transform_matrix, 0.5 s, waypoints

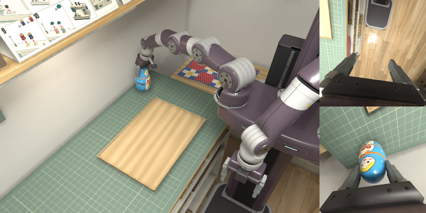R -150 -775 126, -6 -26 -97, 98 -21 0, 69. L 348 -29 299, 0 0 -100, 0 100 0, 94. Base. Camera 862 0 1071, -60 -39 -69, -55 84 0
right matrix: 0.202 0.978 -0.057 -0.150 0.944 -0.210 -0.256 -0.775 -0.262 -0.002 -0.965 0.126; gripper: 0.069
left matrix: -1.000 0.000 -0.001 0.348 0.000 1.000 0.002 -0.029 0.001 0.002 -1.000 0.299; gripper: 0.094
base: 0.000 0.000 0.000

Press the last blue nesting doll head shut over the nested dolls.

right matrix: 0.202 0.978 -0.058 -0.151 0.943 -0.210 -0.258 -0.775 -0.264 -0.002 -0.965 0.119; gripper: 0.059
left matrix: -1.000 0.000 -0.002 0.348 0.000 1.000 0.002 -0.029 0.002 0.002 -1.000 0.299
